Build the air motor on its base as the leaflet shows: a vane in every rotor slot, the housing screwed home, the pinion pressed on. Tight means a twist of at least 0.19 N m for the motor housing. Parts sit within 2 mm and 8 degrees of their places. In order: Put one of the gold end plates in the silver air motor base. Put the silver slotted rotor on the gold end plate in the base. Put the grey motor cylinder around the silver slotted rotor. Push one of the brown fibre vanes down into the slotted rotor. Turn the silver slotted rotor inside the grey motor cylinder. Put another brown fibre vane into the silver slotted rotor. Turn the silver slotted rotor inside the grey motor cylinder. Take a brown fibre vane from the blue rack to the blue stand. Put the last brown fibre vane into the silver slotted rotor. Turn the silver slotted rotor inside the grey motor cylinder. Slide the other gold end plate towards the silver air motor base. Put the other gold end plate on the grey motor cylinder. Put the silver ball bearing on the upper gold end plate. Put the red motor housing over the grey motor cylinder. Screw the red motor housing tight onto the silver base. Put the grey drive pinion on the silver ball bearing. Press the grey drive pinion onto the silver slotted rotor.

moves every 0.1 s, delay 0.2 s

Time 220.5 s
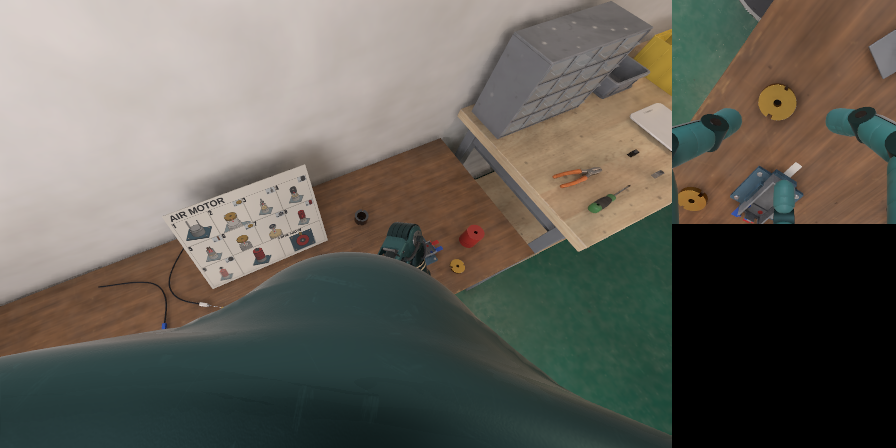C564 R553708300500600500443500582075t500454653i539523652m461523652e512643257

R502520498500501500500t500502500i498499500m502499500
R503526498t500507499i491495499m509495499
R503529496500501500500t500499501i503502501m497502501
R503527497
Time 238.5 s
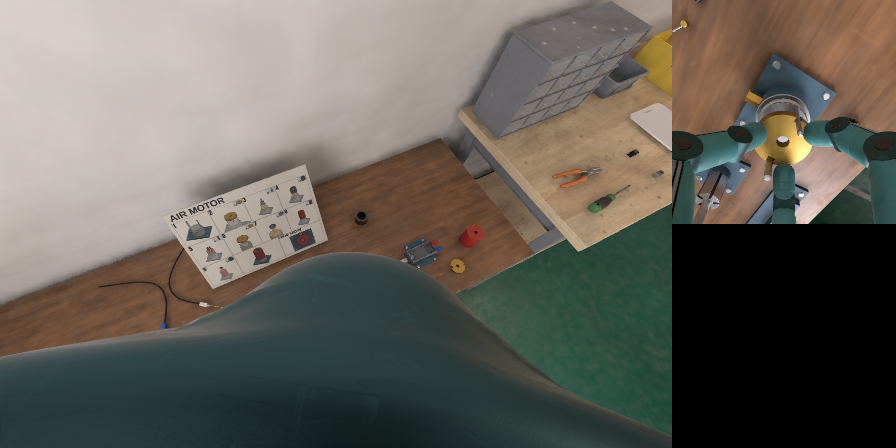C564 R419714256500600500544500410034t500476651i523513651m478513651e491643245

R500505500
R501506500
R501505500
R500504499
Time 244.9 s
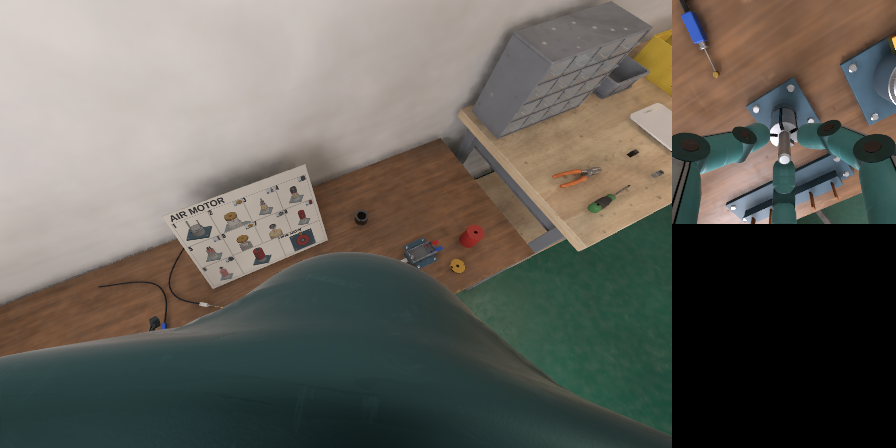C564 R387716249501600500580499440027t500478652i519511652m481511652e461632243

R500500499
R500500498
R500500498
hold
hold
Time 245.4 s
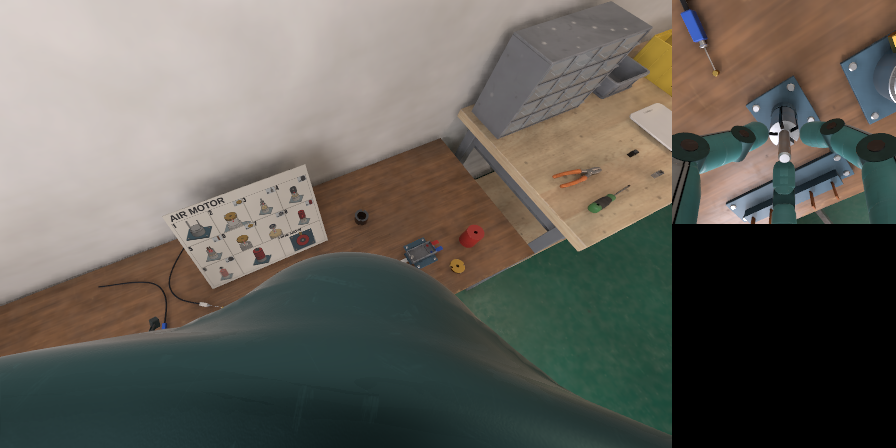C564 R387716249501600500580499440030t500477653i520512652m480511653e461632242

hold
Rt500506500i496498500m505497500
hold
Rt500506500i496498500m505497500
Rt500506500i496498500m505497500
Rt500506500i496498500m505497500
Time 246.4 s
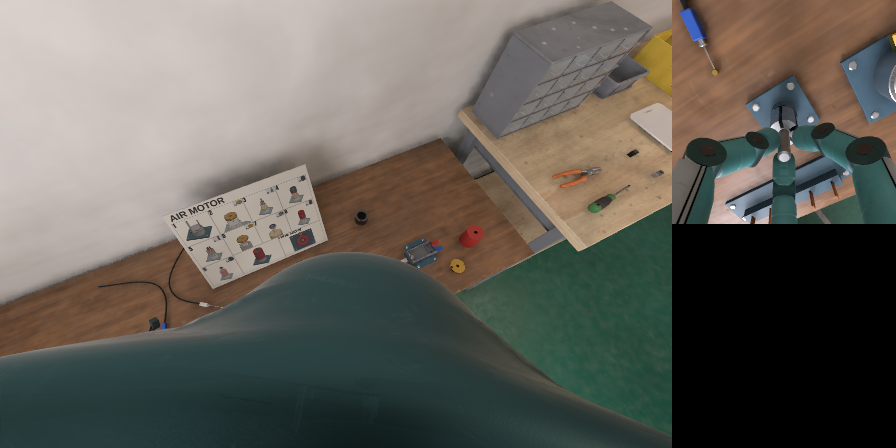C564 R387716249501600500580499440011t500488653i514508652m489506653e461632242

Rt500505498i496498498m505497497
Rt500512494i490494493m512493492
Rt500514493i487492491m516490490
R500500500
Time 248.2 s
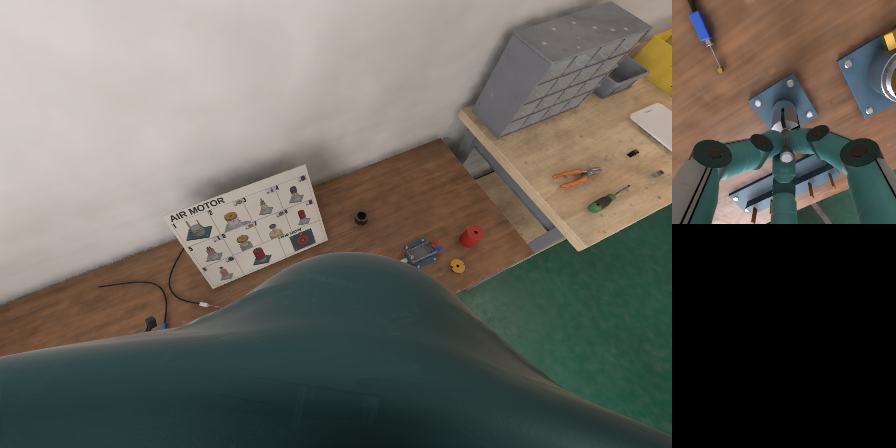C564 R387712249500600500580499440004t500491652i511506652m491505652e463633243

R500492500m520488486
R500494500m520487486
hold
hold
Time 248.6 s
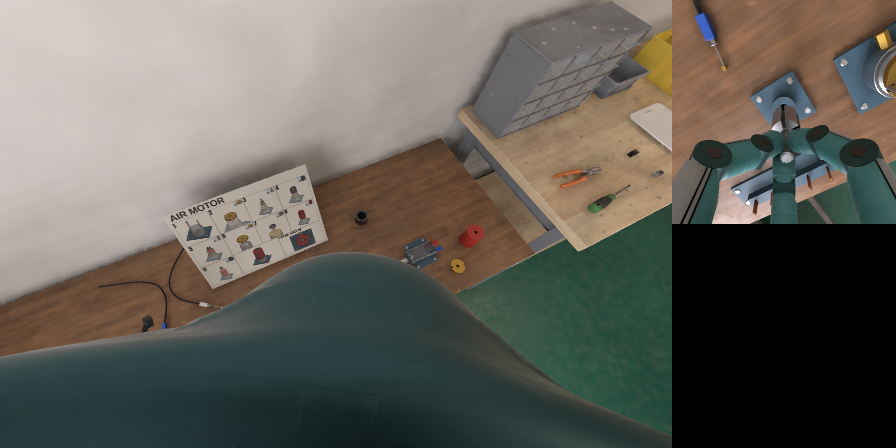C564 R387708249500600500580499440004t500492652i510506652m491505652e464634243

hold
R500496500
R500493500
R500488500
R500484499499500500500
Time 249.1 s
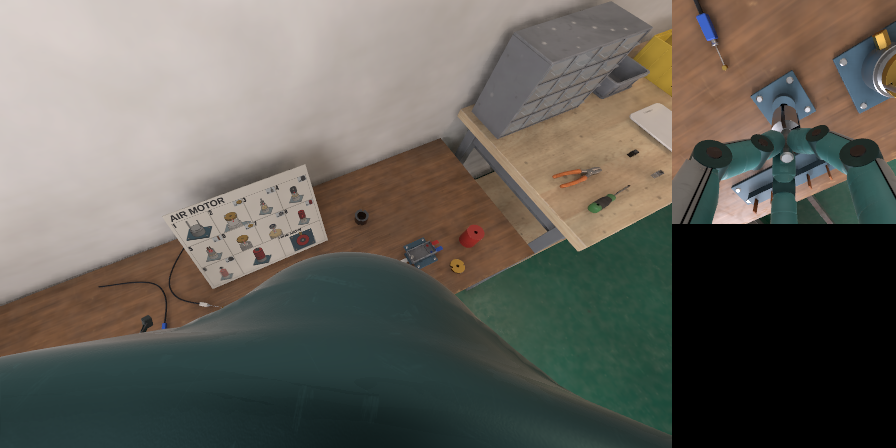C564 R387708249501600500580499440004t500492652i510506652m491505652e465634243

R500479499
R501476499
R507475502
R515477504499500500500
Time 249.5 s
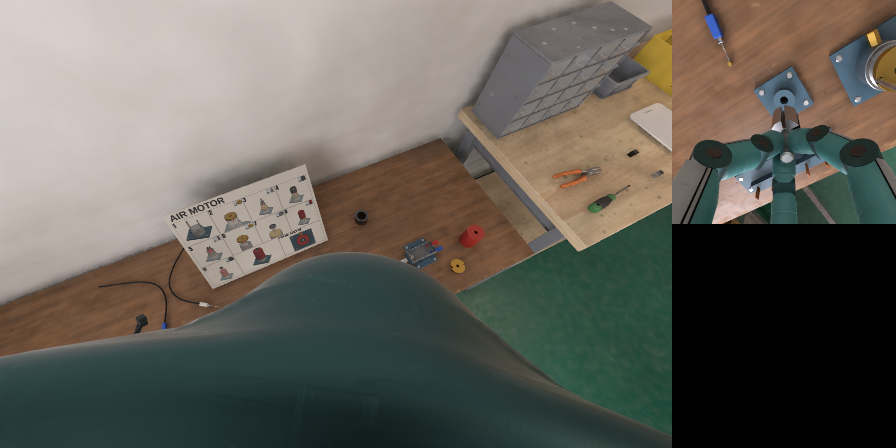C564 R387702248500600499580499440004t500492652i510506652m491505652e466635243

R525486507
R531494509
R534498510
R533498509
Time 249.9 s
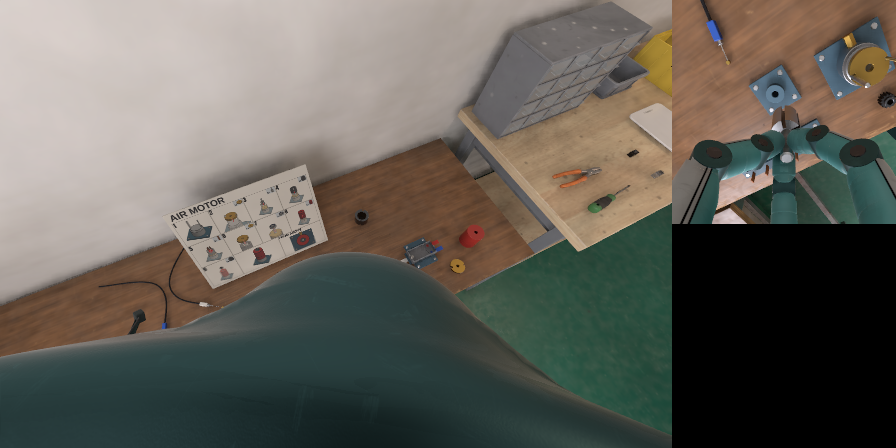C564 R392693250500600498580499440004t500492652i510506652m491505652e472638244

R533499508499500499500
R532501508
R529501507
R526501506
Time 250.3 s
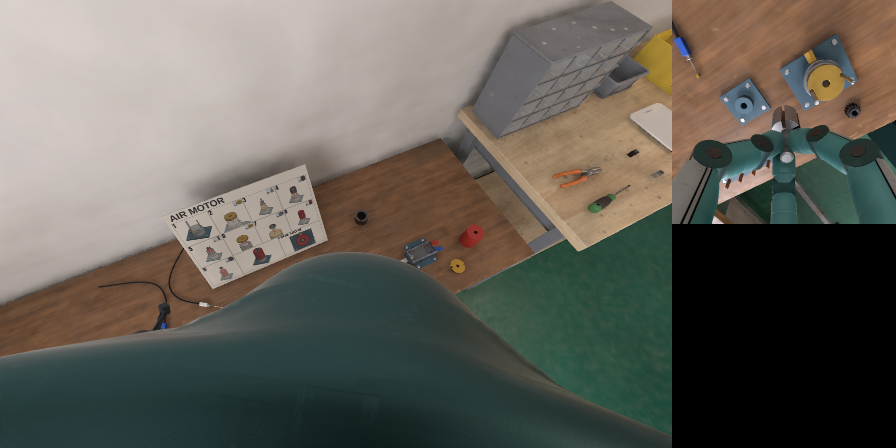C564 R406692253500600498580498440004t500492652i510506652m491505652e485642245

R520503505
R513506504
R506507502
R502506500
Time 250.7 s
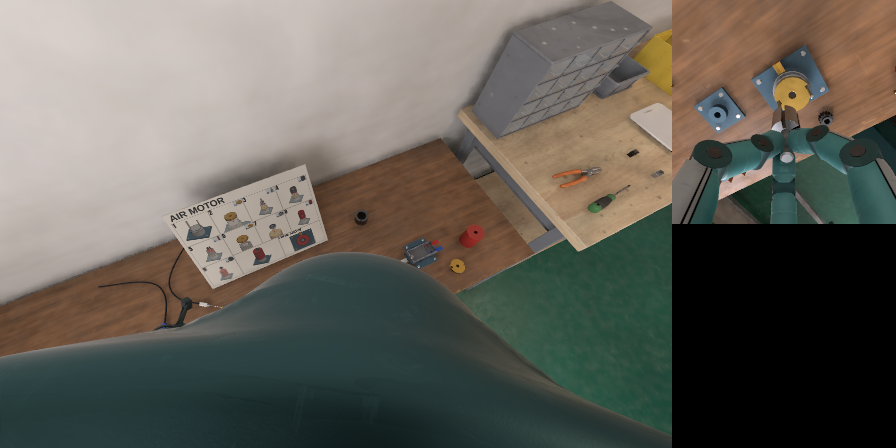C564 R416693256501600497580498440004t500492652i510506652m491505652e496644246

R500503500
hold
hold
hold
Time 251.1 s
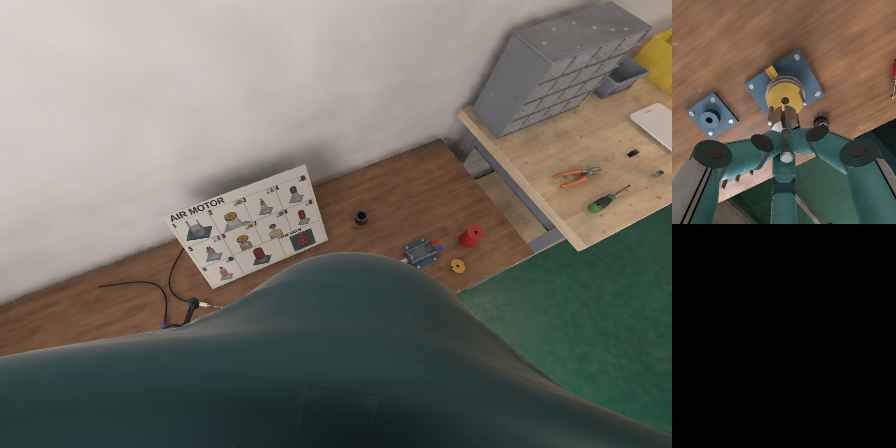C564 R418696256501600497580498440004t500492652i510506652m491505652e498644246

R500501500i481489487m520487486
R500503500m520487486
R500505500m520487486
R501506500m520487485
R501508500m520487485
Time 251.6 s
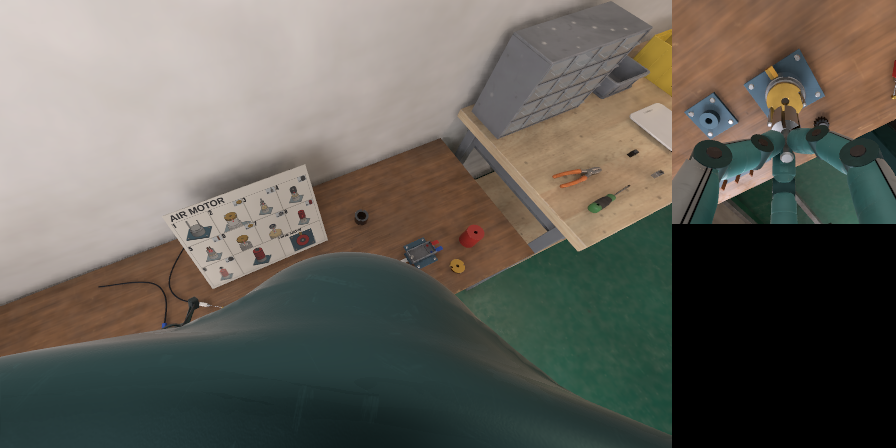C564 R418697257501600497580498440004t500492652i510506652m491505652e498644246

R501510500m520487485
R501511500m520487486
R501511500m520487486
R500509500m520487486
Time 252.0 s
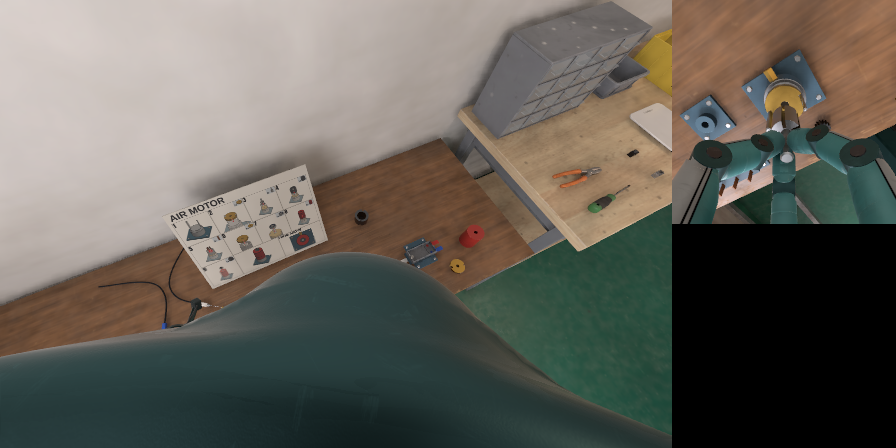C564 R418700256501600497580497440004t500492652i510506652m491505652e498644246

R500507500m520487486
R500505500m520487486
R500503500m520487486
Rm520487486
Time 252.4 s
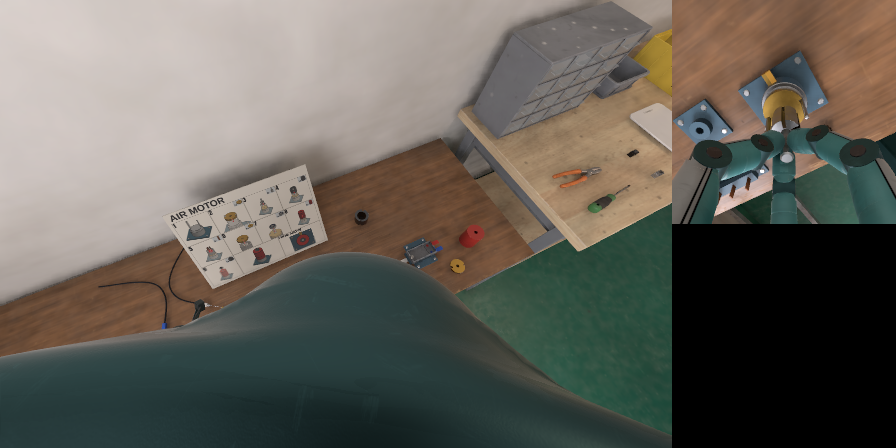C564 R418704256501600497580497440004t500492652i510506652m491505652e498644246

Rm520487486
Rm520487486
Rm520487486
Rm520487486
R500500500m520487486
R500501500m520487486
R500501500m520487486
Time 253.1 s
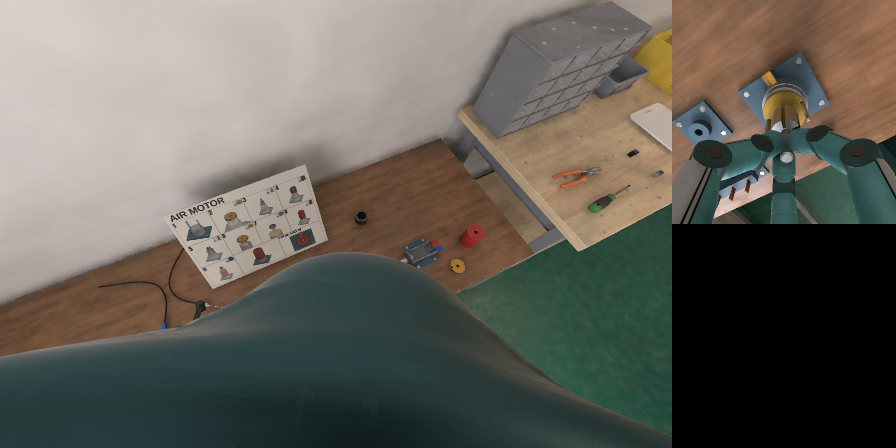C564 R418705256501600497580498440004t500492652i510506652m491505652e498644246

R500501500m520487486
R500501500m520487486
R500502500m520487486
R500502500m520487486
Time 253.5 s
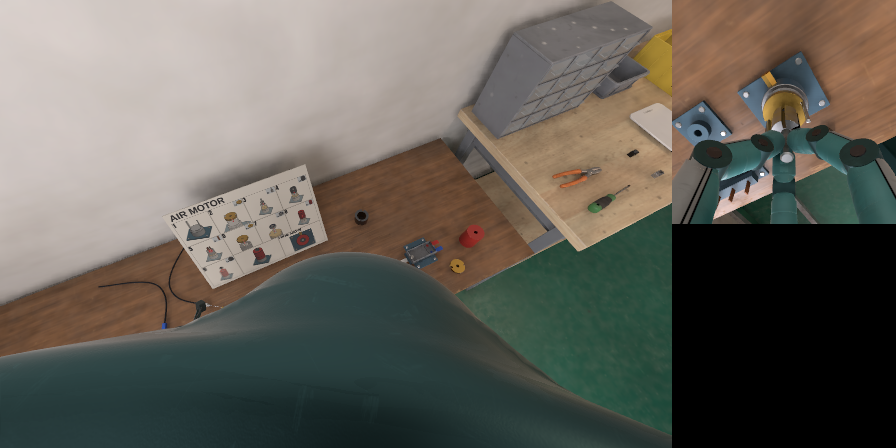C564 R418705256501600497580498440004t500492652i510506652m491505652e498644246

R500502500m520487486
Rm520487486
R500501500m520487486
Rm520487486
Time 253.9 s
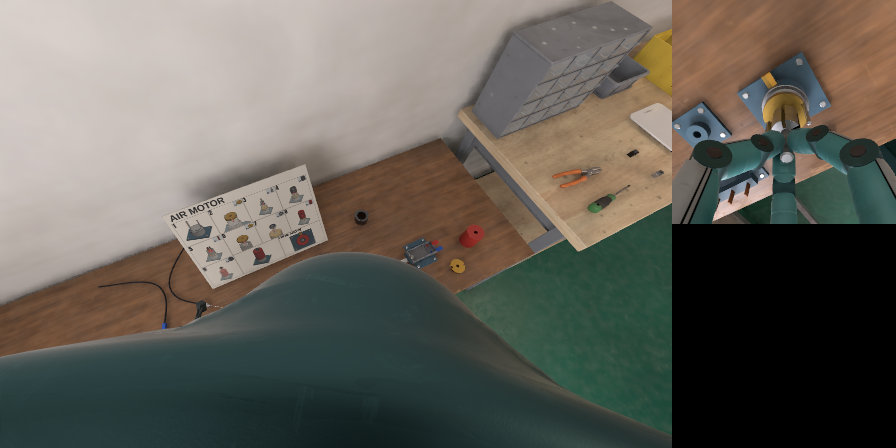C564 R418706257501600497580498440004t500492652i510506652m491505652e498644246

Rm520487486
Rm520487486
Rm520487486
Rm520487486
R500500500500498500500m519486486
R500501500500496501500m519486486
R501502500m519486486
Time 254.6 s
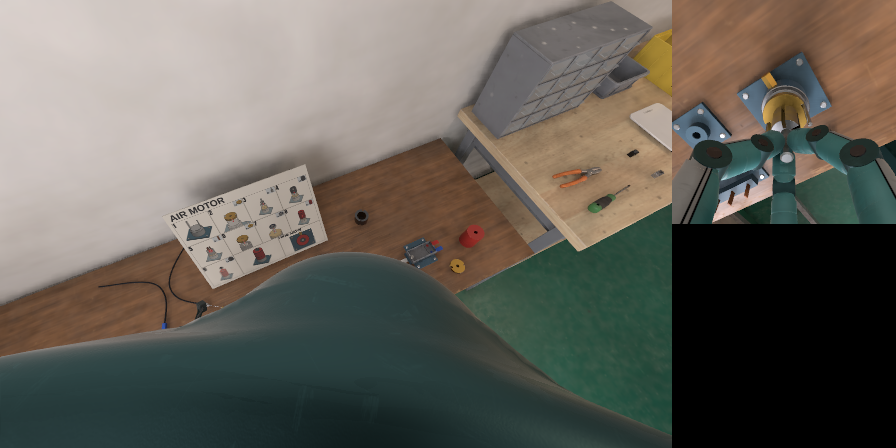C564 R418707257501600497580498440004t500492652i510506652m491505652e498644246

R501502501500498500500t499515491m519486486
Rt499515491m519486486
Rt499515491m519486486
R500501500t499515491m519486486
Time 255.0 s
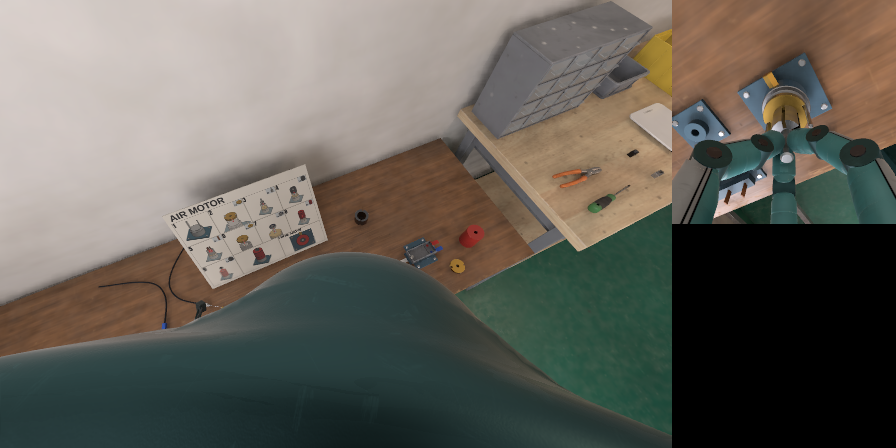C564 R418707257500600497582498443004t500492652i510506652m491505652e498644246

Rm519486486
Rt499511494i485492491m515489490
Rt500504498i495497497m505496497
R500501500501500500500t500499500i501500500m499500500
Rt500499500
Rt500498500i501501500m499501500
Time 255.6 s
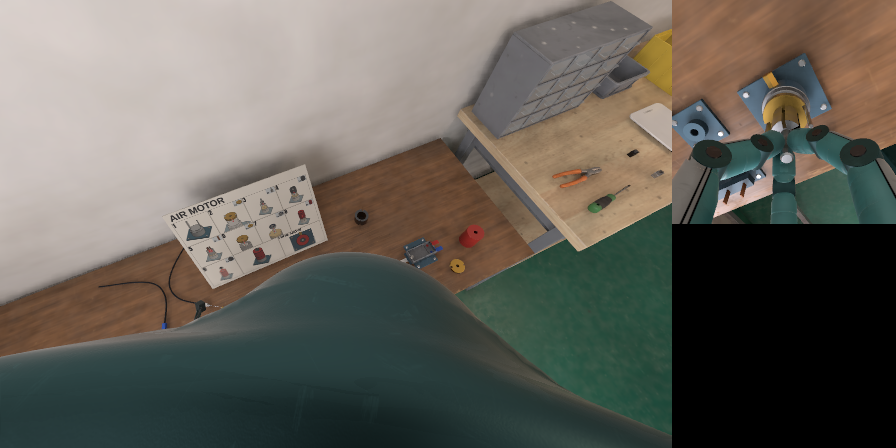C564 R418707257500600497582498443005t500491652i511506652m491505653e498644246

R500499501t500498500i502501500m498501500
R500496501501500500500t500493500i505503500m495503500
R500492500t500488500i510506500m490506499
R501489499501500500500t500484500i514508500m487508499
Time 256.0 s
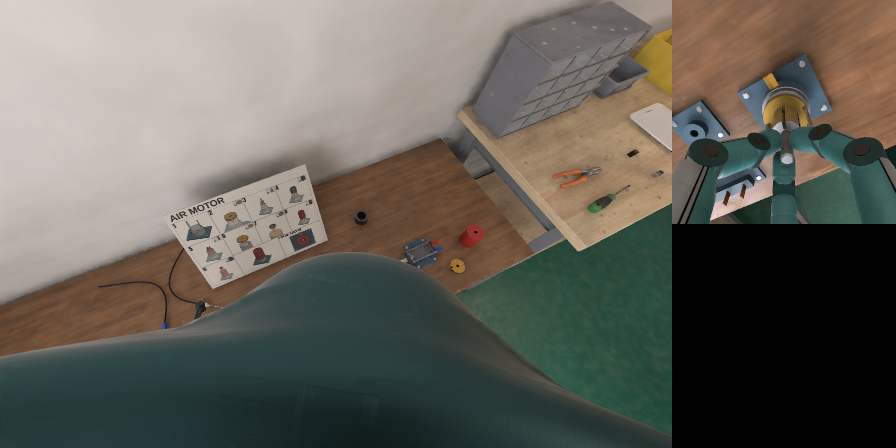C564 R418707257500600498582498443010t500489652i513507652m489507653e498644246

R500485500t500483500i516509500m485509500
R500484500501500500500t500482500i516509500m484509500
R500485500t500485500i513508500m486508500
R500488499i507504500m491505500
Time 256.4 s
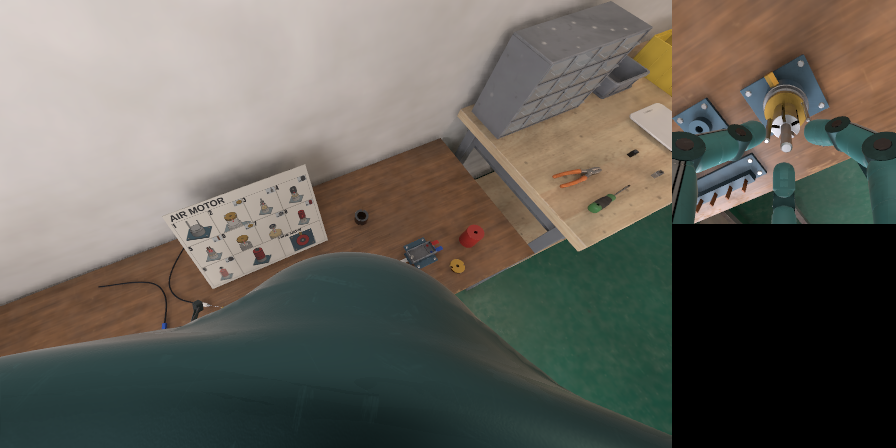C564 R418703257500600499582499443041t500472652i526515652m476514652e499644246

R501492499
R500495500
hold
hold
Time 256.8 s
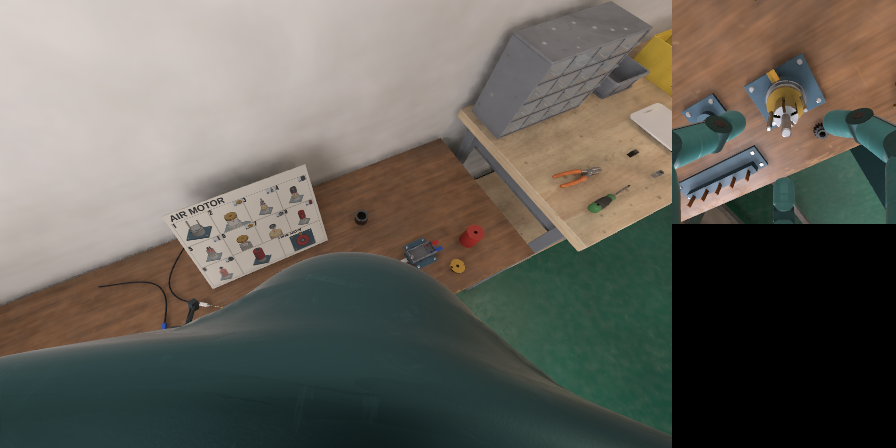C564 R418698257500600500582500443069t500457652i537522652m463521652e499644246

hold
R502499502500502500500
R504498506500505500500
R507497510500508500500
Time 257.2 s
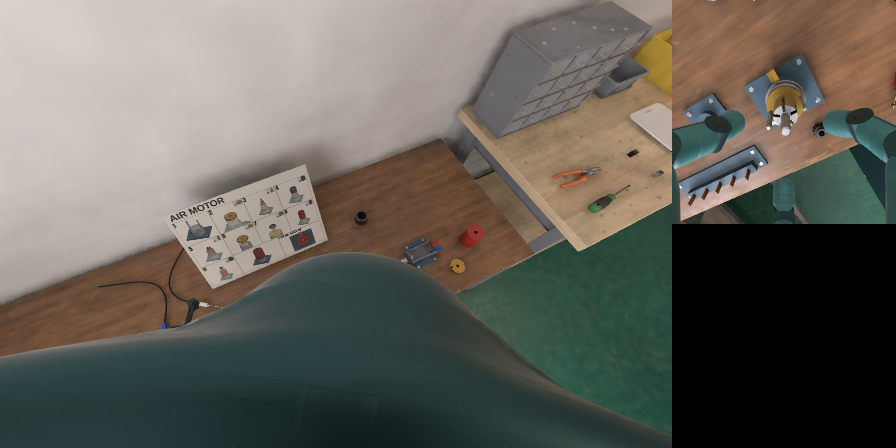C564 R418697257500600500582500443070t500457652i537522652m463521652e499644246

R510497514500511500500
R513496519500514500500
R515496523500517500500
R517495525500519500500
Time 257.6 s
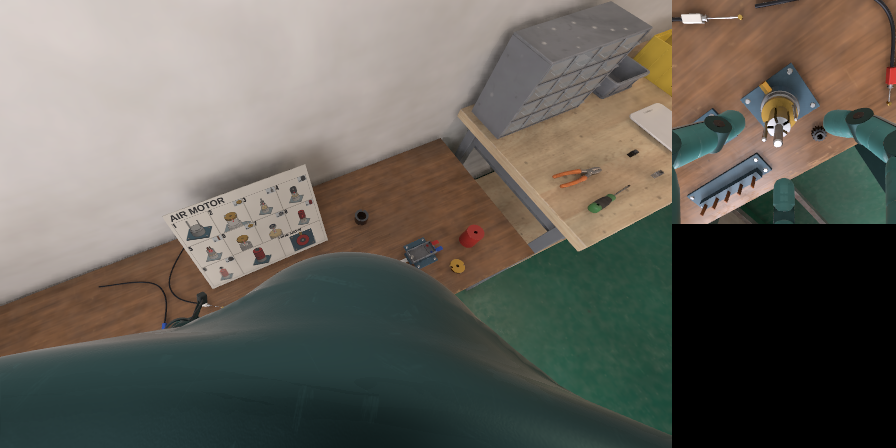C564 R422696261500600500574500433070t500457652i537522652m463521652e500644246

R518495525500519499500
R518494525500519499500
R517493525501520500500
R516493525501520500500
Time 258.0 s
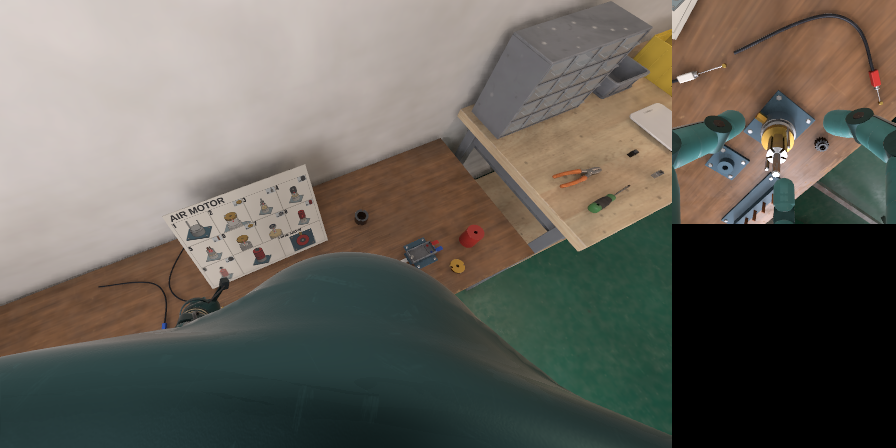C564 R429694271500600499555499416070t500457652i537522652m463521652e503644246

R516494526501519499500
R518494526500519499500
R519494525500519500500
R520494523500520500500
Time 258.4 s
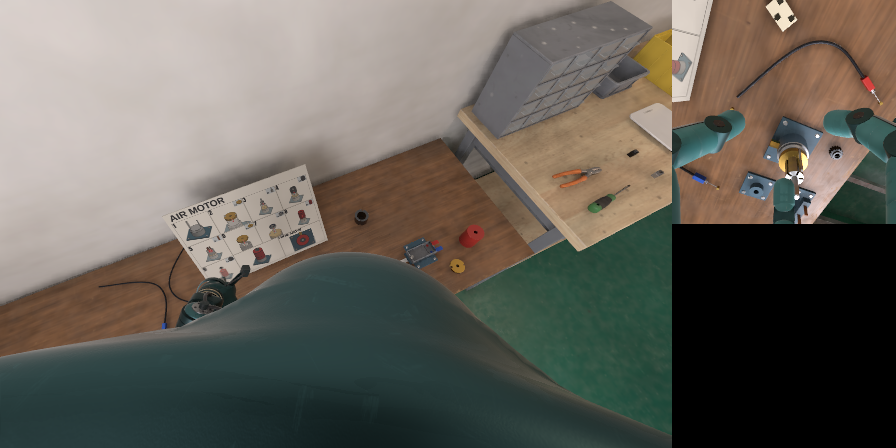C564 R436691283500600499526499403070t500457652i537522652m463521652e503644246

R521495522501520499500
R523495521501519499500
R524495520500519500500
R527496519500520500500
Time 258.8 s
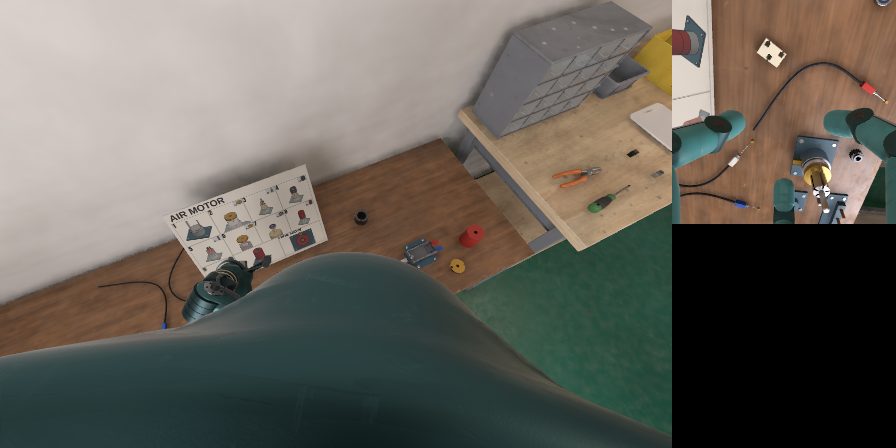C564 R444689291500600499501499400070t500457652i537522652m463521652e503644246

R528496519500520499500
R529496519500519499500
R528495520501519499500
R528496519501519499500
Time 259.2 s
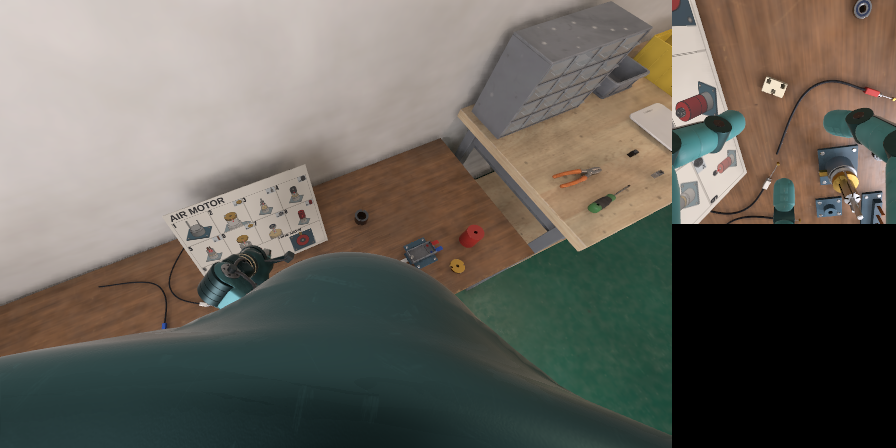C564 R455687299499600499473499404070t500457652i537522652m463521652e504644246

R528496519500519500500
R528496518500520500500
R528495519500520499500
R526496518500519499500
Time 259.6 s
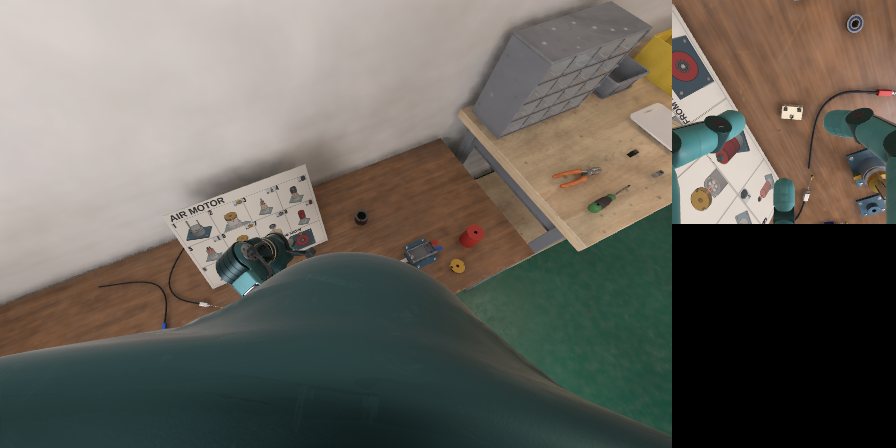C564 R467686307499600499448499414070t500457652i537522652m463521652e503644247

R524498517500517499500
R521498514501514499500
R517498511501511499500
R511498507500508499500
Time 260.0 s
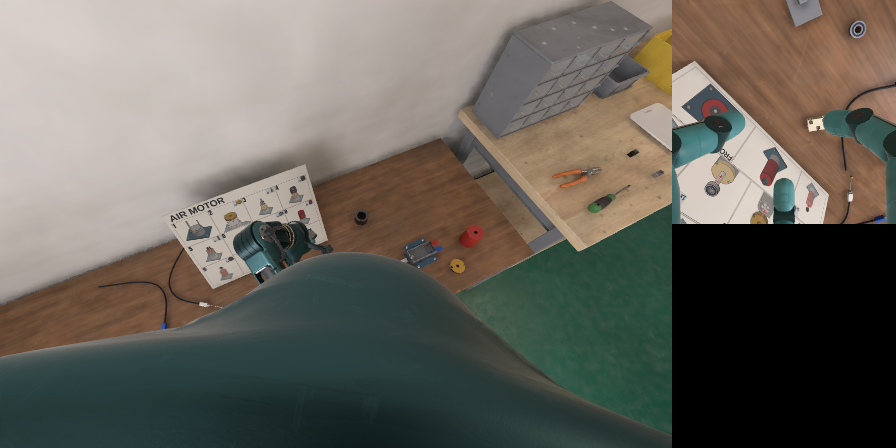C564 R477684315499600499428499431070t500457652i537522652m463521652e502644250

R507498504500505500500
hold
hold
hold
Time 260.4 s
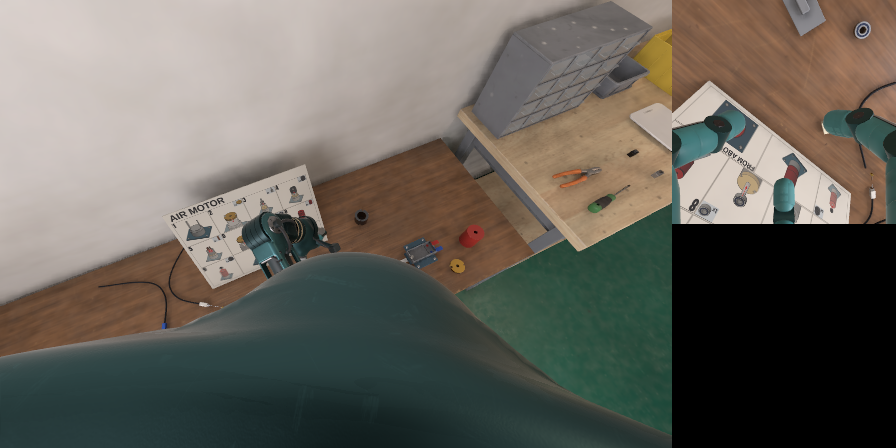C564 R482683317499600500421499439070t500457652i537522652m463521652e501644252

R504500503500502499500
R510500507500504500500
R517499513500507500500
R523498518500510500500
R530497525500514500500
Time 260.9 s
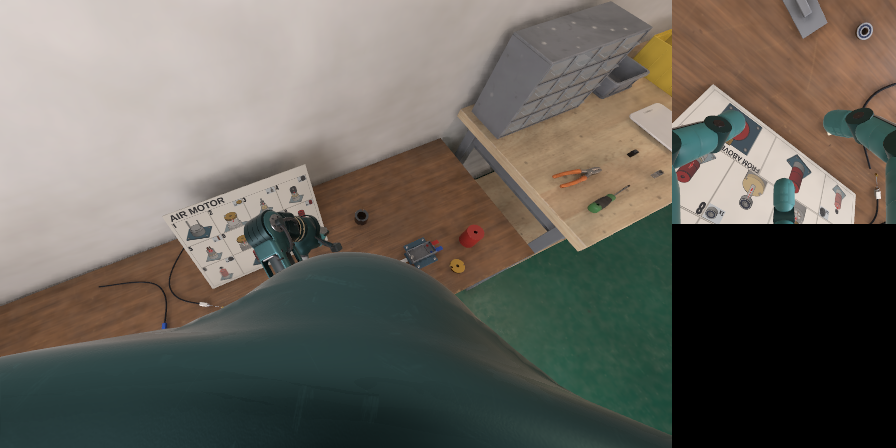C564 R483683319500600500420500441070t500457652i537522652m463521652e501644253

R535496529500516500500
R539496532500518499500
R540496533500518499500
R540497535500518499500
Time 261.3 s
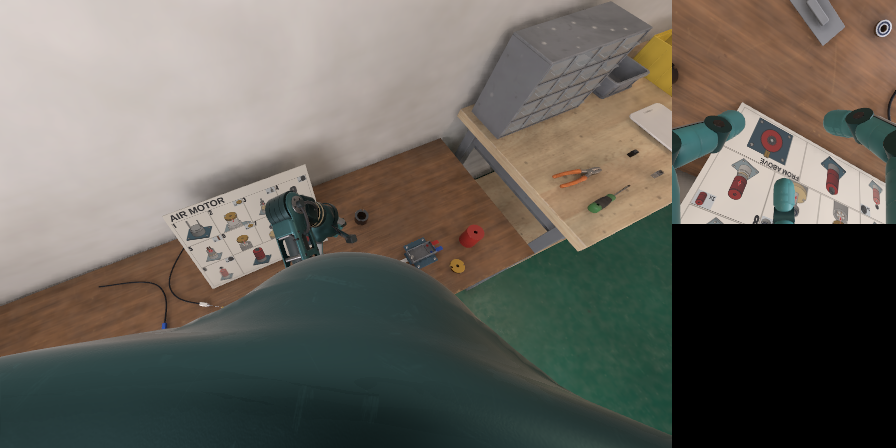C564 R495682328499600500410499456070t500457652i537522652m463521652e500643260

R539497537501518499500
R535497539501517499500
R531497541500516500500
R525497542500515500500
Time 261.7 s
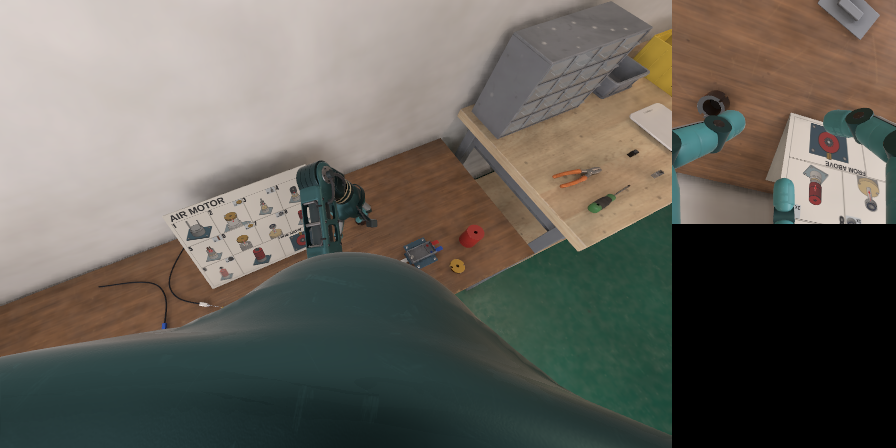C564 R511681342499600500402499481070t500457652i537522652m463521652e502639275

R520498542501514499500
R515499536501511499500
R512498528500509499500
R508498518500506500500
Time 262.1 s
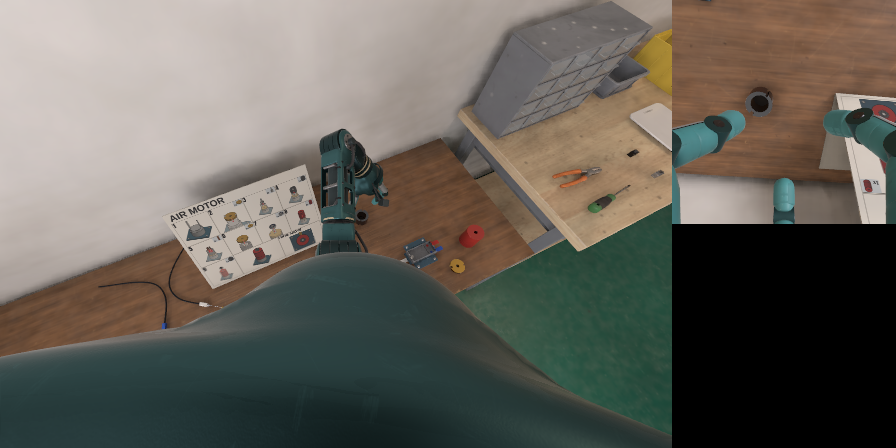C564 R522680359499600500400499502070t500457652i537522652m463521652e505629294

R504498511501503500500
R502499505501501500500
hold
hold
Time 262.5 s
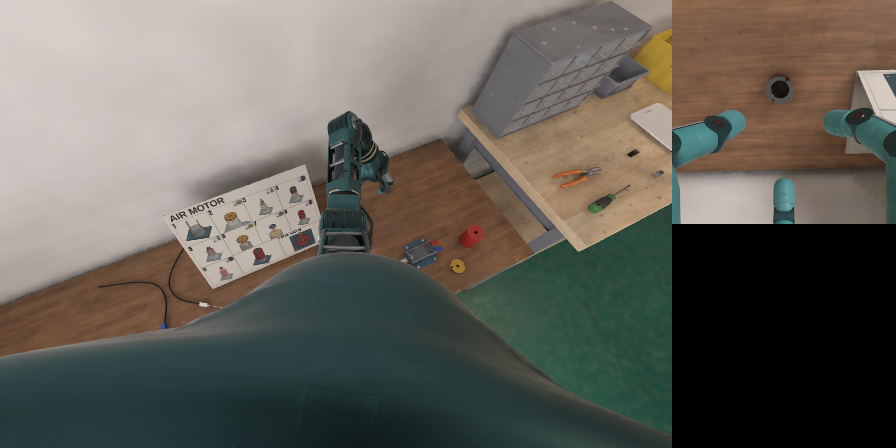C564 R526680368499600500401499512070t500457652i537522652m463521652e507621304

hold
R500502499
R500507500e500506500
R500513500e500514500
R500520500e500520500
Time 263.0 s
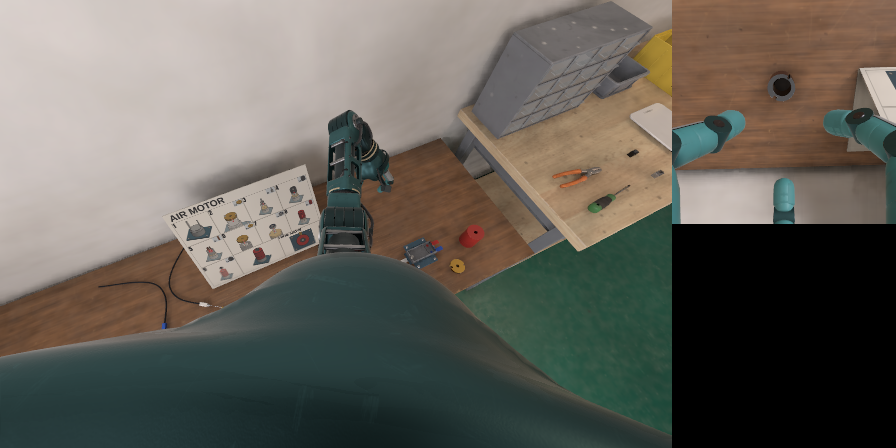C564 R526680368500600500401500512070t500457652i537522652m463521652e507621304

R500525500e500521500
R500526500e500521500
R500524500e500521500
R500520500e500521500
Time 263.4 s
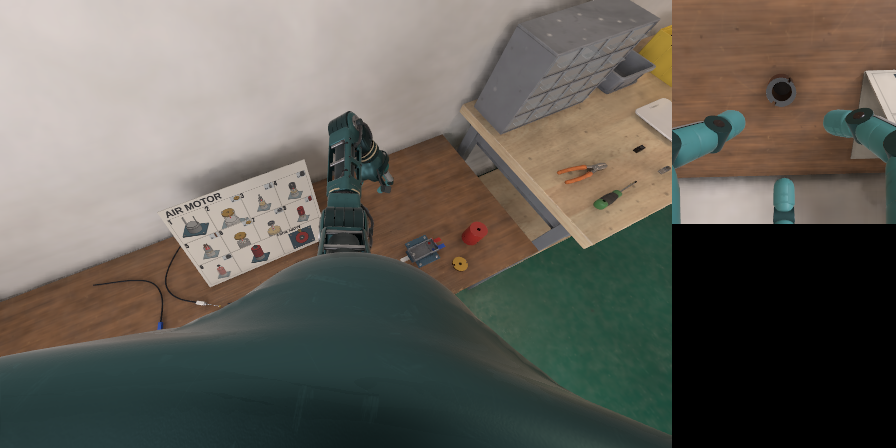C564 R526681368500600500401500512070t500457652i537522652m463521652e507621305

R500520500e500521500
R500520500e500521500
R500521500e500521500
R500521500e500521500
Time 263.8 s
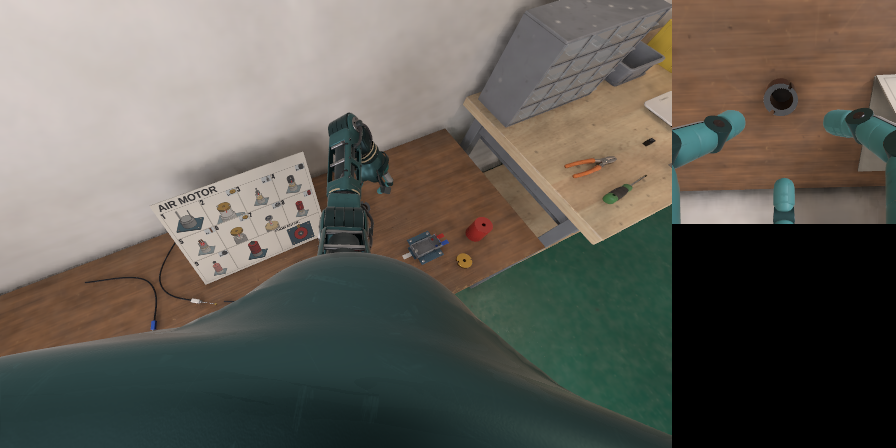C564 R526681368500600500401500512070t500457652i537522652m463521652e507621305

R500521500e500521500
R500521500e500521500
R500520500e500521500
R500520500e500521500
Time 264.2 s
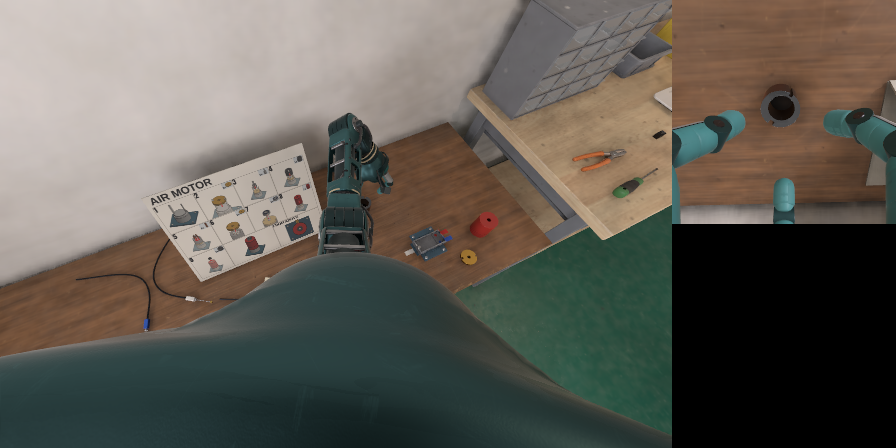C564 R526681368500600500401500512070t500457652i537522652m463521652e507621304

R500517500e500521500
R500511500e500518500
hold
hold
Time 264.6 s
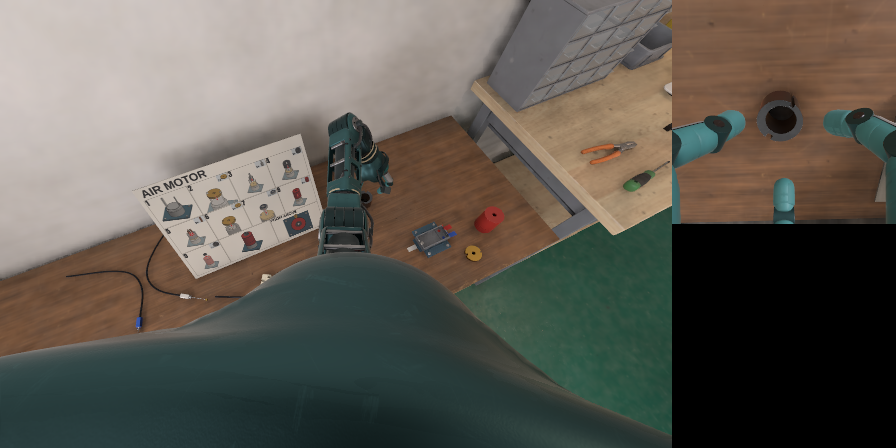C564 R526680368500600500401499512070t500457652i537522652m463521652e507621304

hold
hold
hold
R500502500500501500500
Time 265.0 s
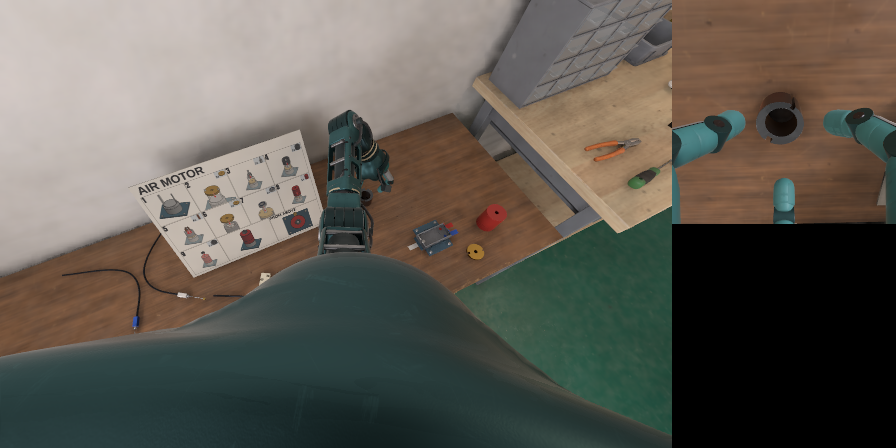C564 R526679368500600500401500512070t500457652i537522652m463521652e507621305

R500505501500502500500
R501508501500502500500
R501511501500503500500
R501514501500504500500
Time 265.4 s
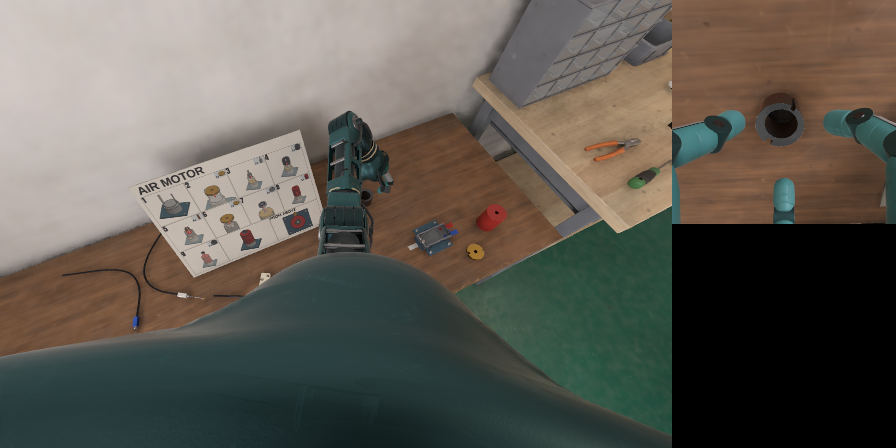C564 R526681369500600500401500514070t500457652i537522652m463521652e507620305

R501516501
R501518501500502500500
R500518500
R500515500
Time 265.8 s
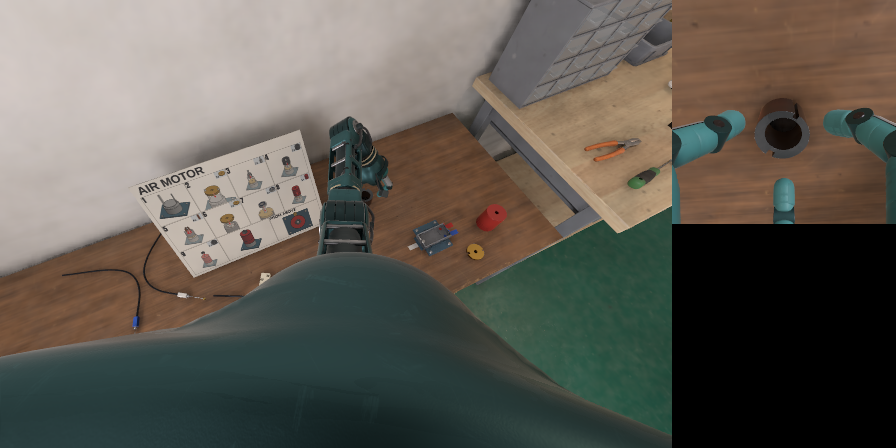C564 R527687369500600500402500518070t500457652i537522652m463521652e507618307

R500512500
R501508500
R501505500
hold
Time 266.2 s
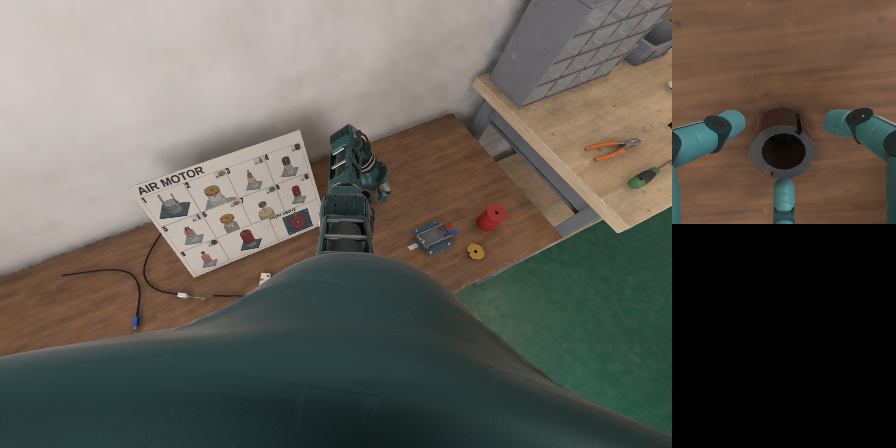C564 R527693369500600500402500518070t500457652i537522652m463521652e507616309

hold
hold
R500500501t500505500i496498500m504498500
hold
R500500502t500505500i496498500m504498500
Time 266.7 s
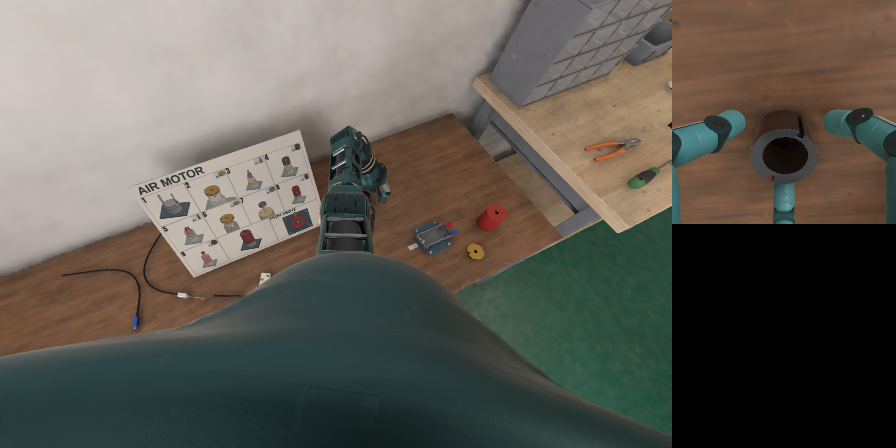C564 R527693369500600500402500518070t500457652i537522652m463521652e507615309

Rt500505500i496498500m504498500
Rt500505500i496498500m504498500
Rt500505500i496498500m504498500
Rt500505500i496498500m504498500
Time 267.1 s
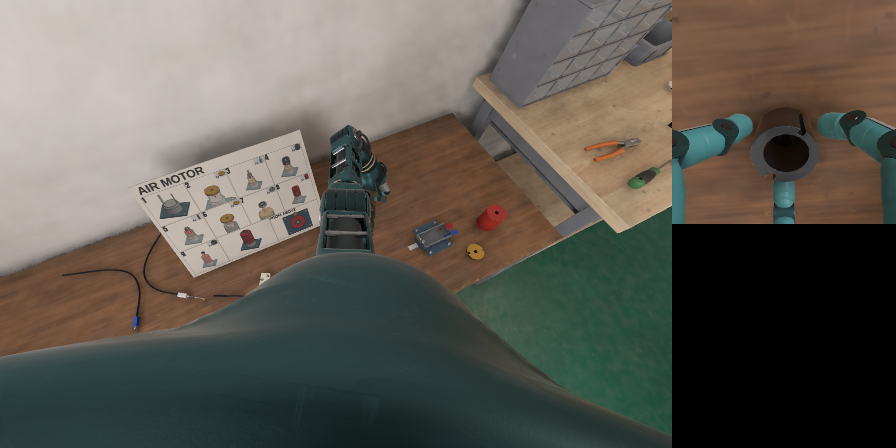C564 R527693370500600500402500518058t500464652i533519652m468519652e507614310

Rt500505500i496498500m504498500
Rt500501500i496498500m504498500
Rt500499500i496498500m504498500
Rt500505498i495497498m505497498
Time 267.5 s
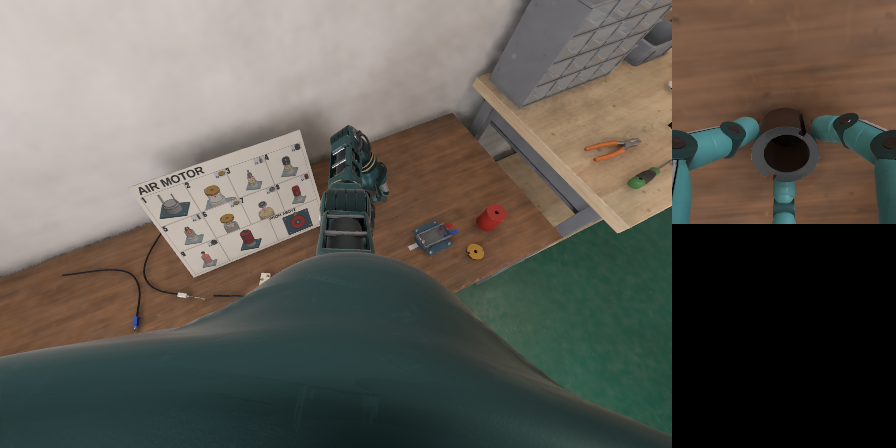C564 R527693370500600500402500518048t500469653i529516652m472516653e507614311

Rt500515495i485492494m515491494
Rt500522491i476486488m524486488
Rt500523490i474485486m526485486
Ri474485487
R500498500t500522491
R500496500
R500493500
R500491499
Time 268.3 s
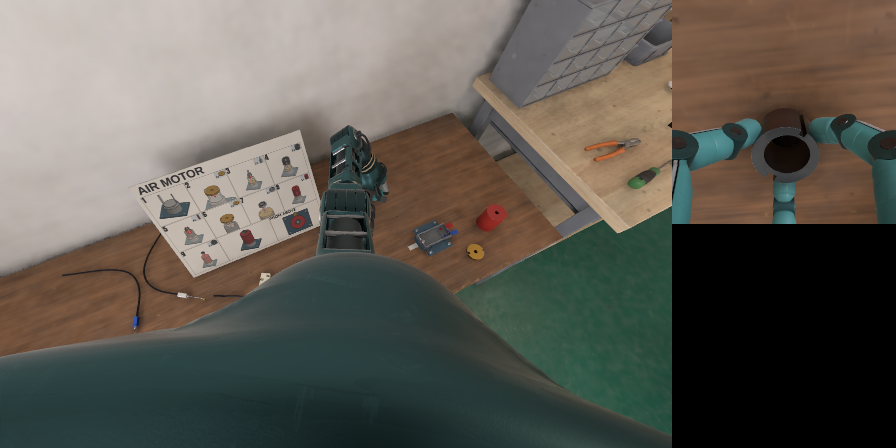C564 R527694369500600500402500518044t500471652i527515652m474515652e507614310

R500490499
R500490500
R500492500
R500495500
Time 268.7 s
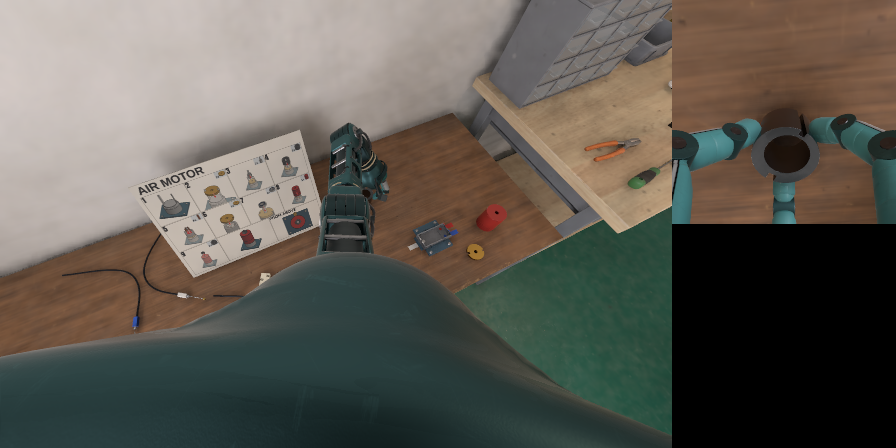C564 R527691369500600500402500518044t500471652i527515652m474515652e507616309

hold
hold
hold
hold
